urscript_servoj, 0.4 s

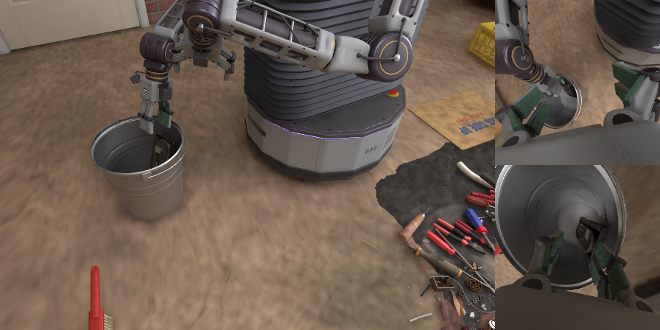R joints 39 10 -61 60 -146 63 108, 633 -23 283, 24 10 -96, -87 -42 -26, 58. L joints 19 20 -18 102 61 -104 92, 507 113 506, -13 -54 -83, -87 47 -17, 112. Torso joints 5. Camera 769 867 930, -33 -64 -70, -89 46 0
servoj([0.6893, 0.1741, -1.0586, 1.0399, -2.5504, 1.0972, 1.8890]) # right
rq_move(122) # right
servoj([0.3275, 0.3506, -0.3092, 1.7725, 1.0579, -1.8083, 1.6062]) # left
rq_move(1) # left
set_torso([0.005])

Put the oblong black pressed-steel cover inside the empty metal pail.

servoj([0.6880, 0.2998, -1.0255, 1.3402, -2.5186, 1.2877, 1.9582]) # right
rq_move(0) # right
servoj([0.3281, 0.3506, -0.3100, 1.7721, 1.0571, -1.8084, 1.6065]) # left
